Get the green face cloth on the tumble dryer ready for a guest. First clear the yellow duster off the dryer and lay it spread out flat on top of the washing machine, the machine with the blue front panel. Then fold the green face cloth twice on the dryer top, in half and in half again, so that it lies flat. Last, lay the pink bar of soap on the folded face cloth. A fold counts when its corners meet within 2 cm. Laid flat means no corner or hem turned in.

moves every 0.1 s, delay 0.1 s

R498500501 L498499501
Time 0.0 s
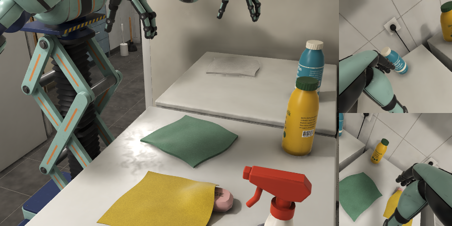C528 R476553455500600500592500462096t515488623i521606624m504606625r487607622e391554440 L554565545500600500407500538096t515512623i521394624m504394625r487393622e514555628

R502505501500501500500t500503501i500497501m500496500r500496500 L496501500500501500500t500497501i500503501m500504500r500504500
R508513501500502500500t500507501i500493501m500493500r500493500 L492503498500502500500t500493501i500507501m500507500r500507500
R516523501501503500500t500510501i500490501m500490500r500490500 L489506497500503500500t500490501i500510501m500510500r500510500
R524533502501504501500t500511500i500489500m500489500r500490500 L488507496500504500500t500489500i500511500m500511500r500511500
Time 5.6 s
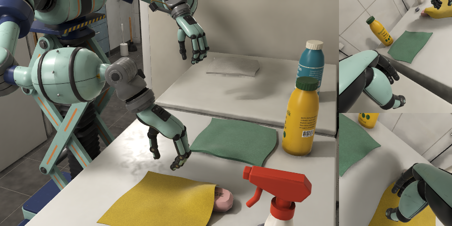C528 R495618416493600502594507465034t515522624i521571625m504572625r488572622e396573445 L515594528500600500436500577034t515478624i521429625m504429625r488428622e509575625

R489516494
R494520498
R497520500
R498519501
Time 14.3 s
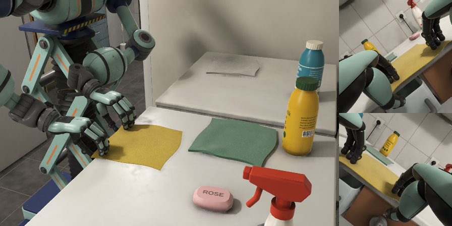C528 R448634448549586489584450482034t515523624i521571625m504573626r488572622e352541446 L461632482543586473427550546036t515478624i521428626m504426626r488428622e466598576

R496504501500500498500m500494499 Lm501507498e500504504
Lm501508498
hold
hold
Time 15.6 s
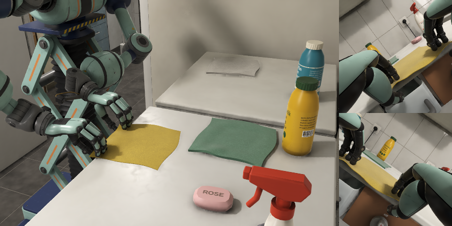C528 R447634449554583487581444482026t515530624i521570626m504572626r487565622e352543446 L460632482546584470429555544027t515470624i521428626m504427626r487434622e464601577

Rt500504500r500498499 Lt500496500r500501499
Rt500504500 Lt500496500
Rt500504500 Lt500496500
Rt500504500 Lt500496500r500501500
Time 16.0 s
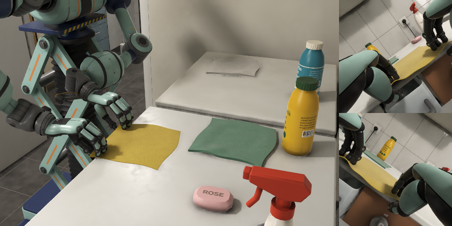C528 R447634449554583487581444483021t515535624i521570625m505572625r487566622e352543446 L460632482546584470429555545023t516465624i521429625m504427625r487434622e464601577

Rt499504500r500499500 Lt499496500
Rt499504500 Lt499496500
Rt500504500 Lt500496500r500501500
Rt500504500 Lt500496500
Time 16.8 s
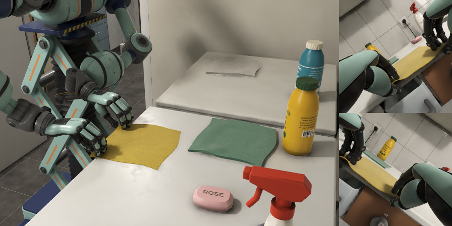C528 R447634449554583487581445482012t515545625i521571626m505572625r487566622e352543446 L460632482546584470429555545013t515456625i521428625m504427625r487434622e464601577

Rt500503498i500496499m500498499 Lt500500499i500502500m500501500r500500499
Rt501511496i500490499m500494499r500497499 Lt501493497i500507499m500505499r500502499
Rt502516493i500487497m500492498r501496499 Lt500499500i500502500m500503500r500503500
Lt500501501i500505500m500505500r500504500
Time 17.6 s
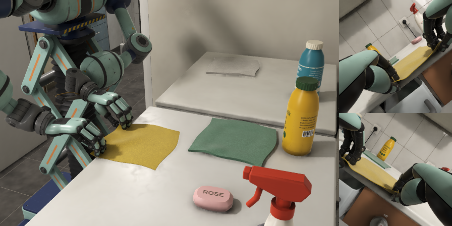C528 R447634449554583487581444482000t516554622i521567625m505569625r488563622e352543446 L460632482547583470430555545009t515453624i520429625m504429626r487436622e464601577

Ri500494499 Lt502484494i500511498m500505498
Rt501503499i500493499 Lt502486495r500503499
Rt501505498m500496499 L500504501m500505499r500502500
Rt501506497i500492498r500498500
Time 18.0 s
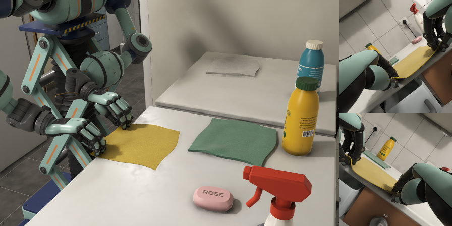C528 R447634449554583487581444482000t515553623i521567625m505568625r488563622e352543446 L461632482547583470430555545000t516443621i521431625m504430625r487436621e464601577

Rt501508497i500491498m500495499
Rt501509497
Rt501510496i499490498r500498499
Rt501507497i499492498
Rt500500499i500495499m500497500
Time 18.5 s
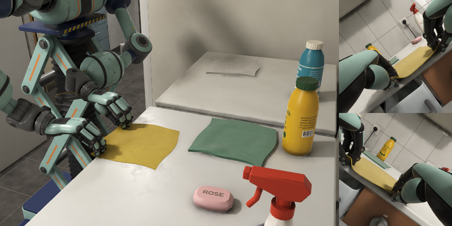C528 R447634449554583487581444482000t516554623i521567626m505568625r488562622e352543446 L461632482547583470430555545000t516443621i521431625m504430625r487436622e464601577

Rr500499500
Rt500502499i500495499m500497499
Rt501504498i500494498
R497505500501500502500t501506498i500493498 L500504500501500502500
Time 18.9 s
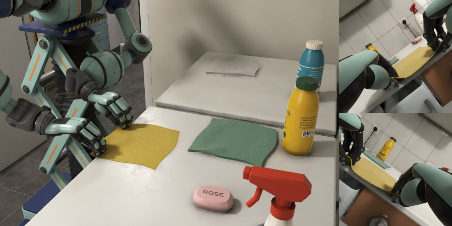C528 R447634449554583487581444483000t515552623i521566625m505568625r488562621e352543446 L461632482547583470430555545000t516443621i521431625m504430625r487436622e464601577

R497505500502500503500t501507498m500496499 L500504500502500503500e499505505
R497505500502500505500t501507497i499493498 L500503500502500503500e497507506
R497504500502500505500t501508497i499492498 L499503501503500503500r500501500e498506505
R497504500502500505500t501509496i499491498m500495499 L499503500503500504500
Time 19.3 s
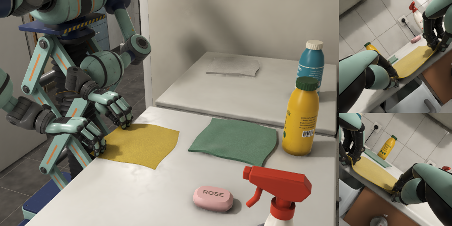C528 R447633449552585488583447482000t515553622i521566625m505568625r488562621e352542446 L461632482545585471428553545000t516443621i521431625m504430625r487436622e463602578

R497504500502500505500t501510496r500498499 L499503500503500504500e498505504
R497504500502500505500t502511495i500490498m500494499 L500503500502500504500
R497504500502500504500 L500503500502500503500
R497504500502500504500r500499500 L500503500503500503500
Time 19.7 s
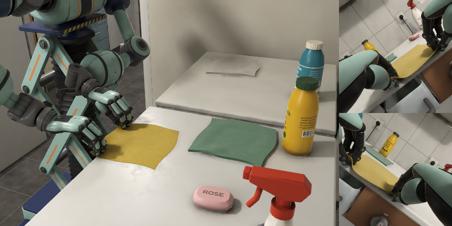C528 R447633449547587489585451481000t515554622i521566625m504568625r488561621e352540446 L461631482541587474426548547000t516443621i521431625m504430625r487437622e461604579

R497505500501499505500i500490497 L500503500503500504500
R497504500501499505500 L500503501503500504500
R497503500502500505500r500499500 L499502501503500504500
R497502499502500505500 L500500500503500503500
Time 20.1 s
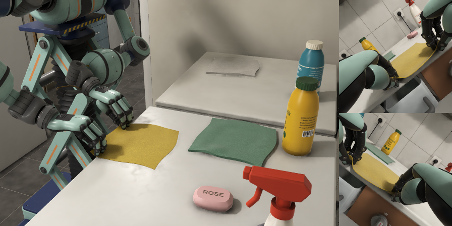C528 R447633449544589490587455481000t516554622i521565625m504567625r488561621e351539446 L460631482537590476424544548000t516443621i521431625m504430625r487437622e462604579

R496500499502500505500 L500499500502500503500
R496499500501500504500r500498500 L499498500502500503500i500510497
L499498500m500503499
hold
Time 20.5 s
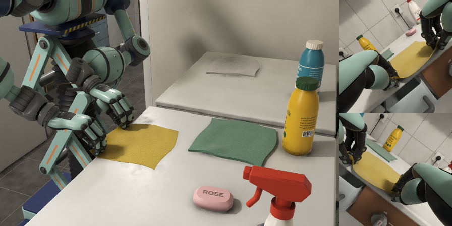C528 R447632449539592491590460480000t516554622i521565625m504566625r488560621e351537446 L460631482533592479423539550000t516443621i521432625m504432625r487437622e462603579

hold
hold
hold
R498500499500500501500e500511499 L500499501
R499496497501501504500e500507500 L501494500501499502500
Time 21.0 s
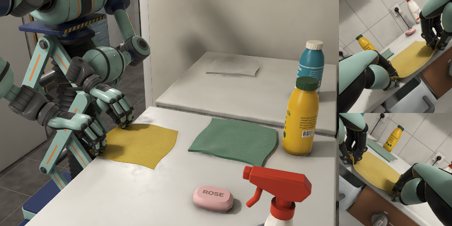C528 R447632449538592491590461480000t516554622i521565625m504566625r488560622e351537447 L460631482533592479423539550000t516443621i521432625m504432624r487437622e462603579

R501490497502500506500e504500499 L503488498503499505500
R502486497502500508500e505493498 L505483497505500507500e510488493
R502482496501500510500e509488497 L507481497505500508500e516481491
R503480497502500510500e514483496 L508480497505500508500e519477490
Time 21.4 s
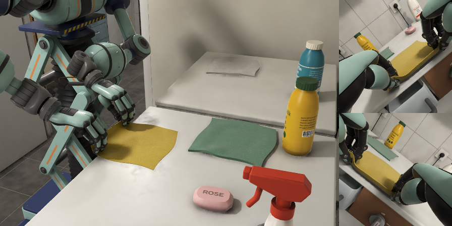C528 R448629448531595493593468479000t516554622i521565625m504566625r488559621e350534447 L462627481527595483420532551000t516443621i521432625m504433624r487437622e463601577

R503479497503500510500 L509479498506500509500e518475490
R503479497503500511500 L508478498507500509500e517474490
R505477497502500510500e531470497 L509477497506500508500e517472490
R510472498502500507500e533467500 L513471498504499506500e521468492
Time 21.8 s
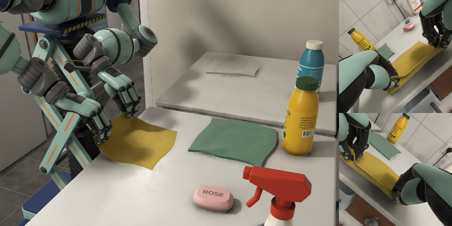C528 R451620447516599496596484479000t516554622i522565625m504566625r488559621e355522447 L465618480514599491417517553000t516443621i522432625m504433624r487437622e470591572

R514466499501500504500e537461504 L517465499503499504500e525463494
R516464500e537460507 L519463500e525461497
R515465501500500501500e535464509 L518465501e524462500
R512472500 L514472501e519467501
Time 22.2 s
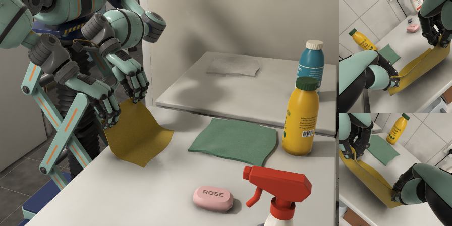C528 R458607446509600498597491479000t516554622i522565625m504566625r488559621e365506450 L472605479508600496416509554000t516443621i522432625m504433624r487437622e479576569

R507481500 L509481501e514475502
R501490500 L504490500e507488502
Le503497502
L498500501500500501500
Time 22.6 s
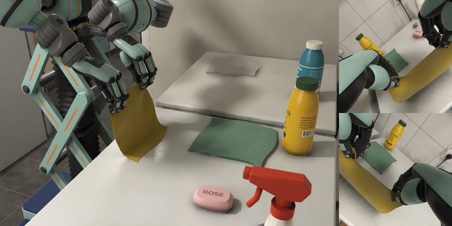C528 R463598447508600498597491479000t516554622i522565625m504566625r488559621e370497454 L476596480508600495416509554000t516443621i522432625m504433624r487437622e485565570

hold
L499499501
hold
hold
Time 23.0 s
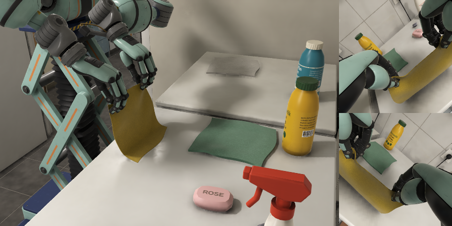C528 R462598447508600498597491479000t516554622i522565625m504566625r488559621e370497454 L476596480507600495416508554000t516443621i522432625m504433624r487437622e485565570

R497499499
hold
hold
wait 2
Re511504495
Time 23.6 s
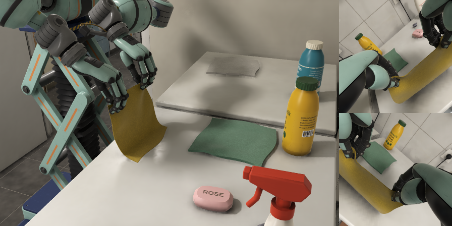C528 R462598447508600498597491479000t516554622i522565625m504566625r488559621e370497454 L476596479507600495416508554000t516443621i522432625m504433624r487437622e485565570

Re508507494
Re507508494
Re506509493
R496498500e506509493
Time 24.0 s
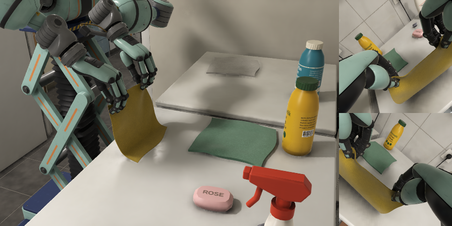C528 R462598446509600498597491479000t516554622i522565625m504566625r488559621e368500453 L476596479507600495416508554000t516443621i522432625m504433624r487437622e485565570

Re505510493
Re504513492
Re503514492
Re502517491
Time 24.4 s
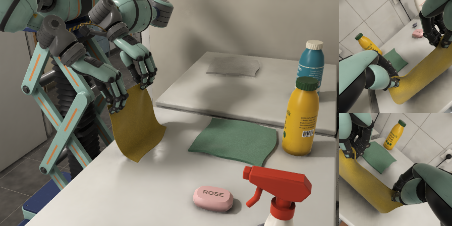C528 R462598446509600498597491479000t516554622i522565625m504566625r488559621e364504451 L476596479507600495416508554000t516443621i522432625m504433624r487437622e485565570

R496500501e501520491
R496499501500500501500e500523490
Re499525490
Re498528490
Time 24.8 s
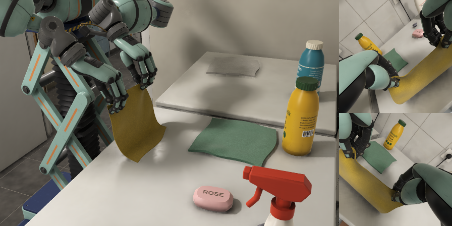C528 R462598446508600498597492478000t516555622i522565625m504566625r488559621e360511450 L476596479507600495416508554000t516443621i522432625m504433624r487437622e485565570

Re497533490
Re497536490
R497499502e498537490
Re499537491
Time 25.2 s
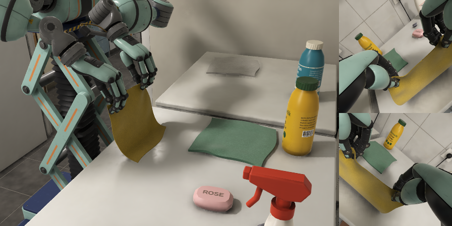C528 R462598446508600498597492478000t516555622i522565625m504566625r488559621e356519448 L476596479507600495416508554000t516443621i522432625m504433624r487437622e485565570

R499497503e501538491 L500497502
R503490506e504537491 L505489505e509488505
R507479509499499499500e508538490 L510478509e516474508
R512470512e513554487 L515470514e522465513
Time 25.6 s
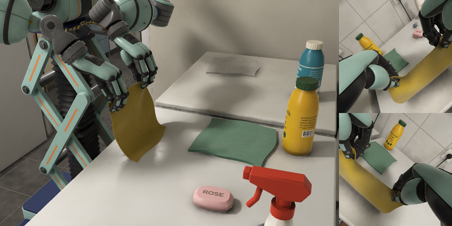C528 R463596447508600498597492478000t516555622i522565625m504566625r488559621e354526447 L477594480507600495416508554000t516443621i522432625m504433624r487437622e486563570

R516465514500500500500e524576485 L519466517500499500500e523459516
R520470516500500500500e543595486 L523470518e524460520
R525476518 L526475519e522467523
R529482521500498499500e571575496 L530482521e522479527
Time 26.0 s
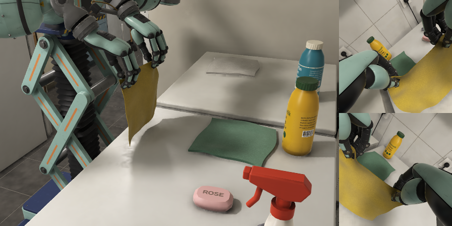C528 R471583453508600498597492479000t516555622i522565625m504566625r488559621e360546443 L485581487508600495416509553000t516443621i522432625m504433624r487437622e495546577

R536487525499497499500 L537488526500501500500e523492534
R542495530499496499500 L542495531500502500500
R545495532499495499500 L545496531499502499500r500499500
R544500532500495499500 L544501531
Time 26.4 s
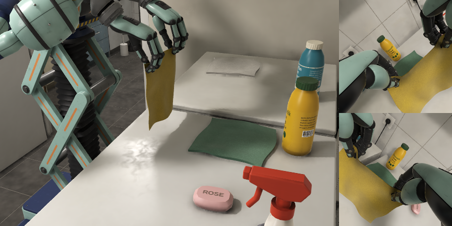C528 R487578463509600499598490483000t516555622i522565625m504566625r488559621e386568443 L501576497508600494417510555000t516443621i522432625m504433624r487437622e505539591

R543499530500496498500 L543500530500501500500
R543499529500496498500 L543499530500502500500r500501500
R544499530500496499500 L544499531
R543499531500496499500 L544499531500501499500e509503534
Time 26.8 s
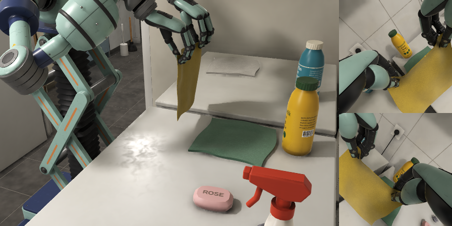C528 R506578477511599499599489489000t516555622i522565625m504566625r488559621e411574450 L520576510508599494418510557000t516443621i522432625m504433624r487437622e512542609

R544499531500496498500 L545499531499501499500e507502532
R543499530500496498500 L544499530499501499500r500499500e505505530
R543499529500496498500 L544499530499501499500i499509498e503506526
R543499529500496498500 L543499530499501499500
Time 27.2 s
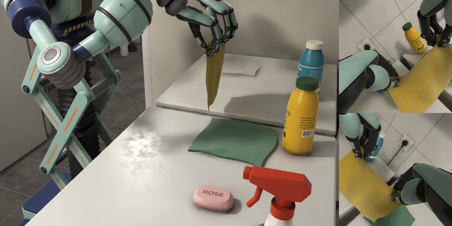C528 R526578490511599500599489495000t516555622i521565625m504566625r488559621e431574460 L540576523510599493419512558000t516443621i522432625m504433624r487438622e515542625

R544499530500496498500 L544498530500501499500
R542501530500496498500 L542500531500501499500r500501500
R536506529500496499500 L537506531499501499500
R527514528500497499500 L527514530
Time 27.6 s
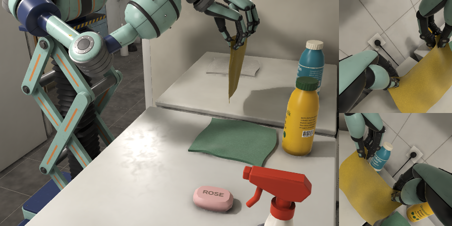C528 R545578503513599500599487502000t516555622i521565625m504565625r488559621e447571472 L559576536510599492421513560000t516443621i521432625m504433624r487437622e515544636

R511525527 L511525528e498515515
R495534523500500498500 L495532525500500499500r500499500e497516517
R480536518501500497500 L480534521499500498500
R472533515501500496500 L471532517498500498500
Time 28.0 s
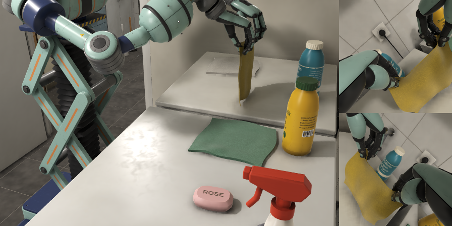C528 R552588515513599500599487505000t516555622i521565625m504565625r488559621e451575480 L566586548511599492421514560000t516443621i521432625m504433624r487437622e513549647

R468531513500501497500 L467532515498500498500r500501500
R466531514500500497500 L465532515499500498500t501492496
R466531514500500497500 L465532515499500498500
R467530513500500497500e475523496 L466530515498501498500r500499500
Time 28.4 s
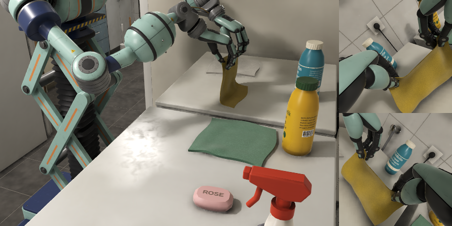C528 R539602521519598501598481504000t516554622i522565625m504565625r488559621e441588478 L553600554515598489422519559000t516443621i521432625m504433624r487437622e509558658

R467530514500500497500e475522497 L466530514498501498500
R467529514501500496500e475521499 L467529514498500497500
R468527513501500496500e473522501 L467528514498500497500r500501500
R469524512500500495500e473520502 L468525514497500496500
